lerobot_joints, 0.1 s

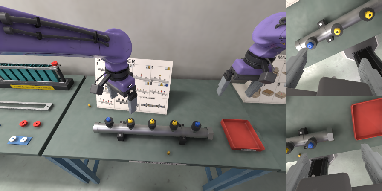R joints 162 -1 -10 95 28 -81 12, 502 -304 288, 0 0 -100, 0 -100 0, 94. L joints 164 8 29 106 5 -75 17, 442 106 263, 0 0 -100, -61 -79 0, 94. Torso joints 730. Base. Head 5 46. Camera 130 6 627, 69 6 -72, 8 -100 0
{"right_j1.pos": 162.4, "right_j2.pos": -1.3, "right_j3.pos": -10.0, "right_j4.pos": 94.6, "right_j5.pos": 27.6, "right_j6.pos": -80.8, "right_j7.pos": 12.1, "right_grip.pos": 100, "left_j1.pos": 163.6, "left_j2.pos": 7.6, "left_j3.pos": 28.5, "left_j4.pos": 106.1, "left_j5.pos": 5.0, "left_j6.pos": -75.1, "left_j7.pos": 16.8, "left_grip.pos": 100, "t1.pos": 730.0, "forward.pos": 0.0, "left.pos": 0.0, "turn_left.pos": 0.0, "pan.pos": 4.5, "tilt.pos": 46.0}

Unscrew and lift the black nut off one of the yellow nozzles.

{"right_j1.pos": 162.4, "right_j2.pos": -1.3, "right_j3.pos": -10.0, "right_j4.pos": 94.6, "right_j5.pos": 27.6, "right_j6.pos": -80.8, "right_j7.pos": 12.2, "right_grip.pos": 100, "left_j1.pos": 161.2, "left_j2.pos": 10.2, "left_j3.pos": 30.9, "left_j4.pos": 106.6, "left_j5.pos": 0.6, "left_j6.pos": -74.9, "left_j7.pos": 7.3, "left_grip.pos": 100, "t1.pos": 730.0, "forward.pos": 0.0, "left.pos": 0.0, "turn_left.pos": 0.0, "pan.pos": 4.5, "tilt.pos": 46.0}
